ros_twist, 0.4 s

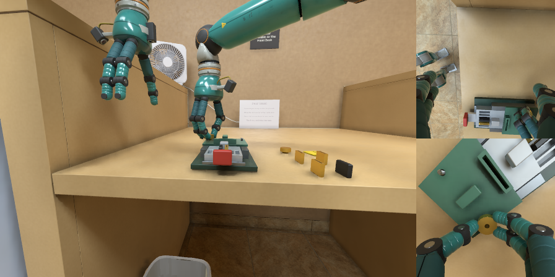R 617 -176 913, 0 0 -100, -47 88 0, 17, tips 0 -18 145, 12 17 146, -12 17 146. L 561 -4 1001, 0 0 -100, 90 -43 0, 126, tips 0 75 145, 12 -74 147, -12 -74 147. Head -18 8. Camera 183 -29 963, 94 -31 -14, -31 -95 0

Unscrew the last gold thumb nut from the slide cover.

right_twist: {linear: {x: 0.004, y: 0.002, z: 0.000}, angular: {x: 0.00, y: 0.00, z: 1.93}}
right_gripper: {position: 0.003}
right_thumb: {thumb_x: 0.000, thumb_y: 0.000, thumb_z: 0.000}
right_index: {index_x: 0.000, index_y: 0.000, index_z: 0.000}
right_middle: {middle_x: 0.000, middle_y: 0.000, middle_z: 0.000}
left_twist: {linear: {x: 0.000, y: 0.000, z: 0.000}, angular: {x: 0.00, y: 0.00, z: 0.00}}
left_gripper: {position: 0.126}
left_thumb: {thumb_x: 0.000, thumb_y: 0.000, thumb_z: 0.000}
left_index: {index_x: 0.000, index_y: 0.000, index_z: 0.000}
left_middle: {middle_x: 0.000, middle_y: 0.000, middle_z: 0.000}
head: {pan: 0.00, tilt: 0.00}
